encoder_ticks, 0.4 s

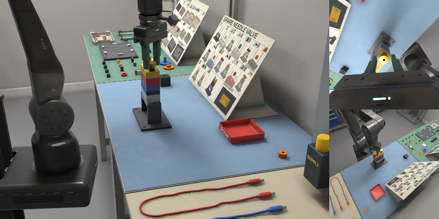R joints -24 1 94 0 85 -119, 371 64 208, 0 0 -100, -61 -80 0, 41. Torso joints 380. Base. Camera 363 -1150 598, 3 91 -41, 100 -4 -1
1779,2056,3118,2046,3017,694,41,380,0,0,2048

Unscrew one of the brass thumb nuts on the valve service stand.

1779,2057,3117,2046,3018,1018,41,380,0,0,2048
